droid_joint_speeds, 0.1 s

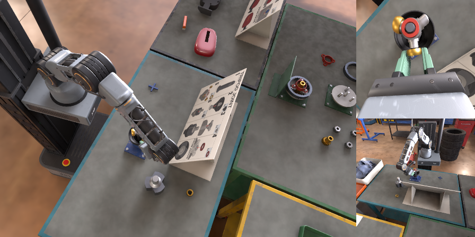R joints 24 45 86 8 84 -169, 456 -144 122, -46 35 -82, 61 79 0, 29. Torso joints 524. Base. Camera 582 -511 1150, -3 44 -90, 97 24 9

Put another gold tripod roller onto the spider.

[0.00, -0.04, 0.06, 0.00, -0.02, -0.01, 1.00, 0.000, 0.000, 0.000, 0.00]
